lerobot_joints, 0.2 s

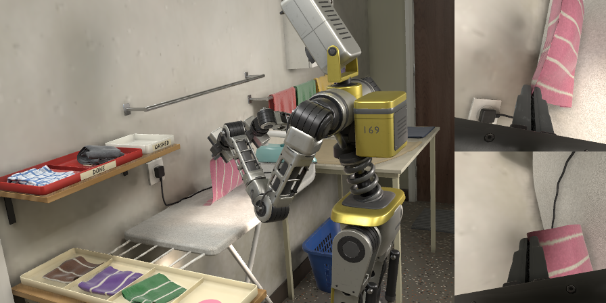R joints 54 31 -62 115 4 -110 -27, 522 -194 1064, 72 -43 -55, -61 0 -80, 2. L joints 26 1 -23 115 16 -80 -70, 522 19 1068, 71 -45 -54, -61 -1 -79, 2. Torso joints 490. Base. Camera -522 1469 1513, 55 -80 -24, -83 -54 -10
{"right_j1.pos": 54.4, "right_j2.pos": 31.3, "right_j3.pos": -62.3, "right_j4.pos": 114.8, "right_j5.pos": 4.4, "right_j6.pos": -110.2, "right_j7.pos": -27.1, "right_grip.pos": 1, "left_j1.pos": 25.6, "left_j2.pos": 1.5, "left_j3.pos": -23.4, "left_j4.pos": 115.2, "left_j5.pos": 15.9, "left_j6.pos": -80.1, "left_j7.pos": -70.1, "left_grip.pos": 2, "t1.pos": 490.0, "forward.pos": 0.0, "left.pos": 0.0, "turn_left.pos": 0.0}

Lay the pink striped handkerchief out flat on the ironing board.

{"right_j1.pos": 52.1, "right_j2.pos": 32.2, "right_j3.pos": -63.2, "right_j4.pos": 117.0, "right_j5.pos": 3.6, "right_j6.pos": -111.1, "right_j7.pos": -25.7, "right_grip.pos": 0, "left_j1.pos": 21.7, "left_j2.pos": 1.4, "left_j3.pos": -24.0, "left_j4.pos": 117.3, "left_j5.pos": 14.5, "left_j6.pos": -79.6, "left_j7.pos": -70.2, "left_grip.pos": 1, "t1.pos": 490.0, "forward.pos": 0.1, "left.pos": -0.1, "turn_left.pos": 0.0}
